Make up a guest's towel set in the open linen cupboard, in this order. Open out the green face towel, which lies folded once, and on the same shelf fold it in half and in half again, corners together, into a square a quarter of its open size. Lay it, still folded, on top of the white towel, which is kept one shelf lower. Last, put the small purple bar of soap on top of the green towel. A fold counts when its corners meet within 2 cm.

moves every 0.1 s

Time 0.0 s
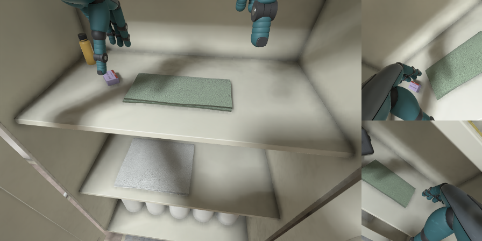C545 R516515311500600500514500599096t515488623i521606624m504606625r487607622l472604602e567494256 L464539339500600500486500401096t515512623i521394624m504394625r487393622l472396602e409525287

R501500499 L501499499
Lm500502500
Li498500500m500519499r500511501l500502501
Li496500500m500544485r500542494l502524507
L500500498i495500500m502554462r502563467l506554496
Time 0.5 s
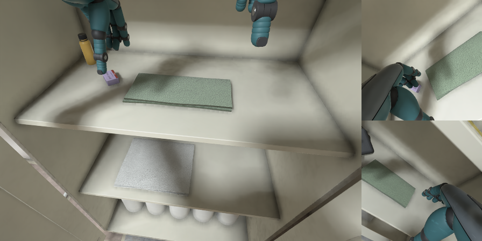C545 R517515311500600500514500599096t515488623i521606624m504606625r487607622l472604602e567494256 L464539339500600500486500401085t515512623i518395624m504430616r487426619l473413608e409525287

Lm502539457r503549448l507560467
Li498500500m502515471l504536455
Lm501504488l501509467
Lm500501494r500500496l500499488
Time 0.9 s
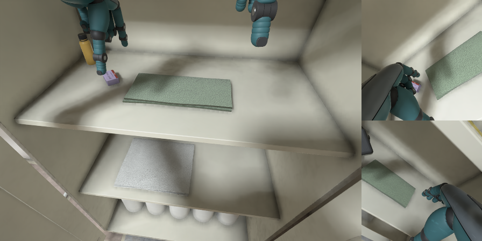C545 R516515311500600500514500599096t515488623i521606624m504606625r487607622l472604602e567494256 L464539339500600500486500401072t515512623i515395624m506457578r490461570l478462564e409525287

Lm500500496r500499495l501499495
R500496492502500500500 L506504502500504500500l501499496
R498491481504501500500 L515510506500511500500l501500498
R496485472506502499500 L520514509501516500500l500500499
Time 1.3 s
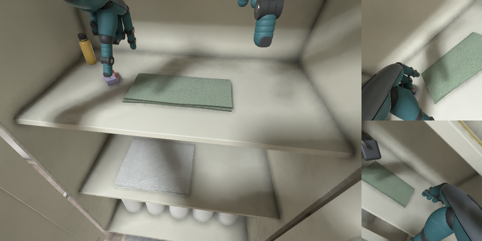C545 R516512306500600504515496599096t515488623i521606624m504606625r487607622l472604602e567493254 L468543341500600500475500403072t515512623i515394624m506456575r490460566l479461560e410526288

R495479468507503498500 L522515510501518500500
R494472468509503497500 L522516510500519500500
R495466471510502496500 L521516510500519500500
R496465477510502496500e486489479 L521516510501518500500
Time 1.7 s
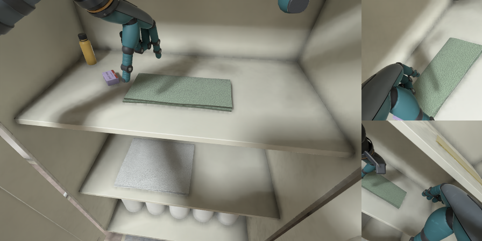C545 R513499294506598518518481597096t515488623i521606624m504606625r487607622l472604602e564488245 L477550347500600500449500414072t515512623i515394624m506456575r490460566l479461560e414531293

R497468484509502496500e485491482 L521516510501518500500
R499474488508502497500 L521516510500518499500
R499480492506501498500 L520515510500518499500
R500485493504501498500 L520515509501518500500
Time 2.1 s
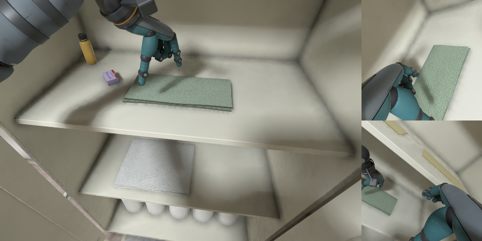C545 R512488290511595528519470593096t515488623i521606624m504606625r487607622l472604602e558485238 L486557351500600500427500432072t515512623i515394624m506456575r490460566l479461560e420535298

R500489494503501498500 L519515507501518500500
R500493495503500499500 L517514506500517500500
R500497497 L516512505500516500500
L513510504501513500500
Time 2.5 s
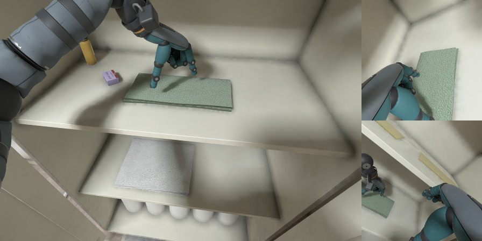C545 R512486289512594531519467592096t515488623i521606624m504606625r487607622l472604602e556485236 L493563355500600500412500452072t515512623i515394624m506456575r490460566l479461560e427539302

L510508503501510500500
L507504501500506499500
hold
hold
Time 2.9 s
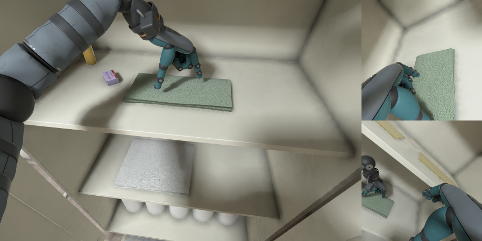C545 R512486289512594531519467592096t515488623i521606624m504606625r487607622l472604602e556485236 L496565355501600500409500459072t515512623i515394624m506456575r490460566l479461560e431541303

hold
hold
hold
R501499498 L500499499
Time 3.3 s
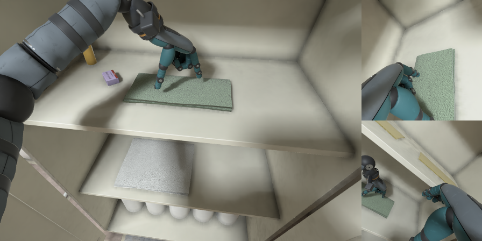C545 R512486289512594531519467592096t515488623i521606624m504606625r487607622l472604602e556485236 L495565355501600500409500459072t515512623i515394624m506456575r490460566l479461560e430541303

hold
L500499498
hold
hold
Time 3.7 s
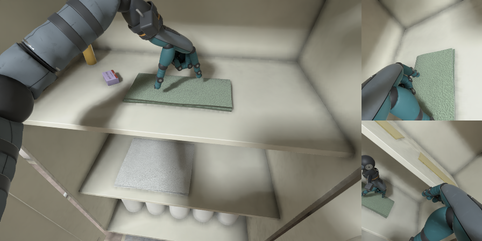C545 R512486289512594531519467592096t515488623i521606624m504606625r487607622l472604602e556485236 L495565355501600500409500459072t515512623i515394624m506456575r490460566l479461560e430541303

hold
L500502499500501501500
L500505499
L500506499
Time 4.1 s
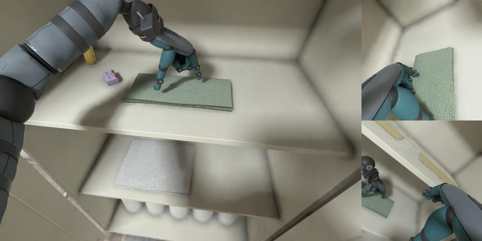C545 R512486289512594531519467592096t515488623i521606624m504606625r487607622l472604602e556485236 L495566355500600500408500460072t515512623i515394624m506456575r490460566l479461560e431541303

L500505499e498500499
L500505499
L500505499
L500505499
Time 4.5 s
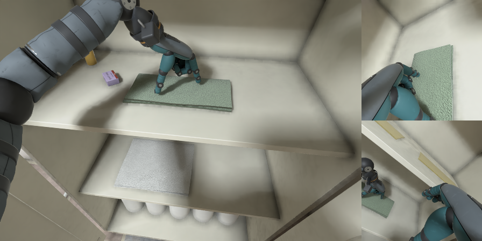C545 R512486289512594531519467592096t515488623i521606624m504606625r487607622l472604602e557485236 L495569356500600500409500460072t515512623i515394624m506456575r490460566l479461560e430542303

R501500499 L501505499
L501506498
L500506498
L500505499
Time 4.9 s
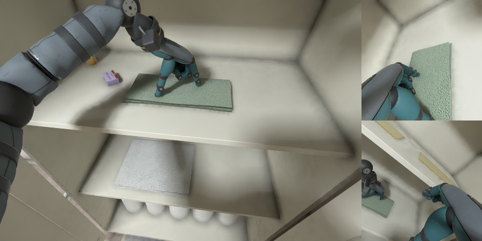C545 R512486289512594531519467592096t515488623i521606624m504606625r487607622l472604602e557485236 L495571356500600500409500460072t515512623i515394624m506456575r490460566l479461560e429543303

L500505499
L500505499
L500506499
L500500499
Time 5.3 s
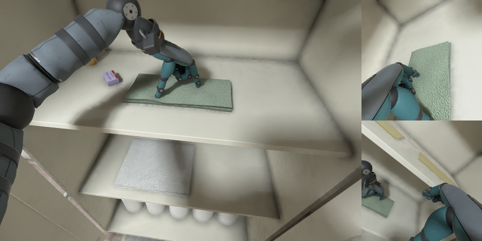C545 R512486289512594531519467592096t515488623i521606624m504606625r487607622l472604602e557485237 L495572356500600500409500460072t515513623i515395624m506456575r490460566l479461560e429544303

L500499499
hold
hold
hold
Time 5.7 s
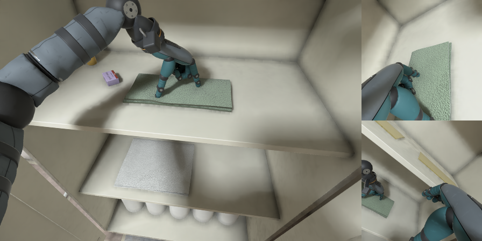C545 R512486289512594531519467592096t515488623i521606624m504606625r487607622l472604602e557485237 L495572356500600500409500460072t515513623i515395624m506456575r490460566l479461560e429544303

hold
L501501492
L503500484
L505500476
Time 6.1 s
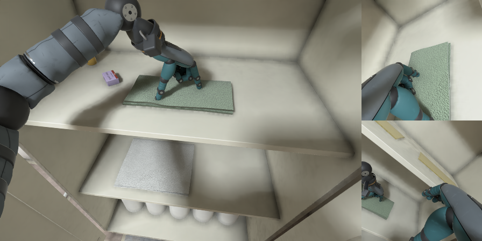C545 R512486289512594531519467592096t515488623i521606624m504606625r487607622l472604602e557485236 L496572351500600500409500459072t514512623i515394624m506456575r490460566l479461560e427544302

L506500472
L506500472
L506501473500499500500i501500500
L506500477t502499500
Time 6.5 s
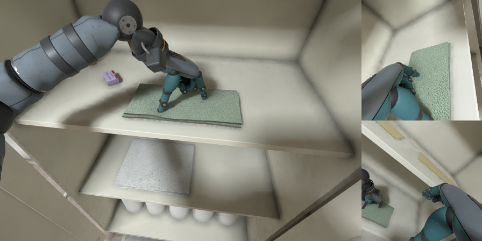C545 R512486289512594531519467592096t515488623i521606624m504606625r487607622l472604602e557485236 L498572340500600501409500459072t514512623i515394624m506456575r490460566l479461560e422545301

L505500482
L503500486
L502499489
L502492493i500501500
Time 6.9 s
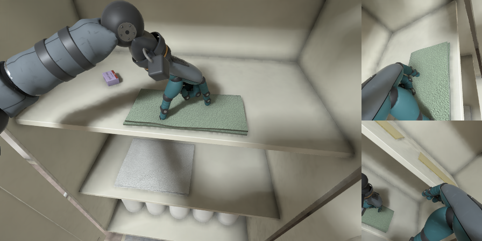C545 R512486289512594531519467592096t515488623i521606624m504606625r487607622l472604602e557485237 L499571335500600500409500459072t515512623i515394623m506456575r490460566l479461560e420544300

L501486496500499500500t501491502i500509502e502491500
L498488496500493499500t500486502i500514502e496491497
L494494495501487499500t499485499i499517496
L493496494501484499500t499488493i499513491
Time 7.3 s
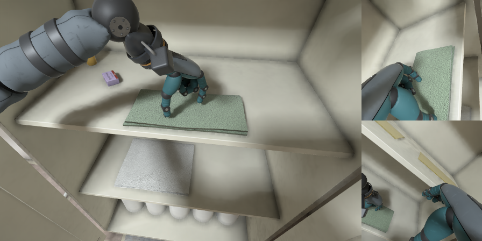C545 R512486289512594531519467592096t515488623i521606624m504606625r487607622l472604602e557485237 L498567333501600501415501447046t515496624i515413623m506456575r490460566l479461560e419541299

L493496494501483499500t500489486i501511484
L493497494501484500500t501490485i502510487
L494497494501484500500t501491489i501503492
L494497494500484499500t500495495i500503498
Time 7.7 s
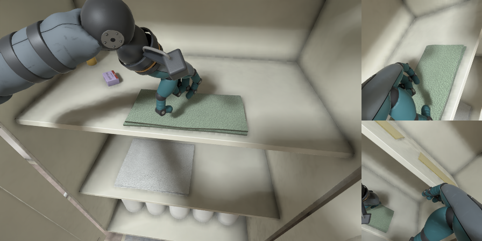C545 R512486289512594531519467592096t515488623i521606624m504606625r487607622l472604602e557485237 L495566331501600502431503427028t516483607i516423607m506456575r490460566l479461560e416539297

L493498494501484499500i500502500
L493499494501483500500t500497499i500502500m500500499
L494500493501483500500t501493499i501505499m500500497r500499498l500500498
L494500493501484499500t500499500i500502500m500500499r500499500l500500499
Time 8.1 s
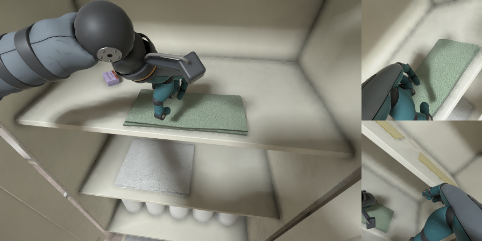C545 R512486289512594531519467592096t515488623i521606624m504606625r487607622l472604602e557485237 L492566329502600504452505412021t517478606i517427607m506456573r490460565l479461559e415537295

L494501494501484499500t500502500i500499500m500500501r500500501l500500501e501494499
L494502494501484500500l500500501e504492500
L494502494501484500500e504494501
L494503494502484500500e505495502
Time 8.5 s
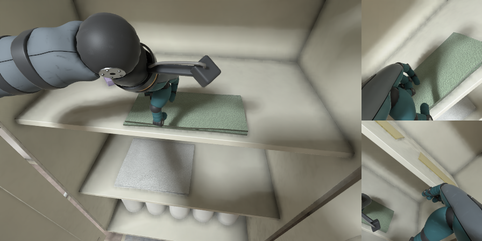C545 R512486289512594531519467592096t515488623i521606624m504606625r487607622l472604602e557485237 L489567327501600507475507403025t516481606i517425607m506456574r490460566l479461560e415534295

L494503494502485500500
L496501496501491500500
L499500498500497500500
hold
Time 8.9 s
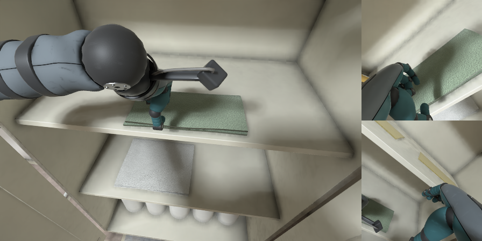C545 R512486289512594531519467592096t515488623i521606624m504606625r487607622l472604602e557485237 L487568326501600508487508401025t516481606i517425607m506456574r490460566l479461560e417533296

hold
hold
hold
L501500499
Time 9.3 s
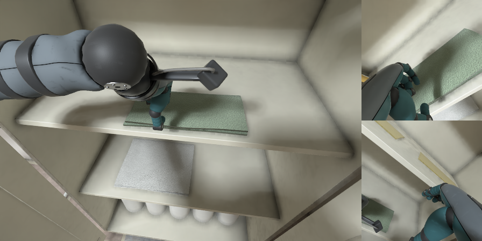C545 R512486289512594531519467592096t515488623i521606624m504606625r487607622l472604602e557485237 L487568326501600508487508401025t516481606i517425607m506456574r490460566l479461560e417533296

hold
L501500498
hold
hold
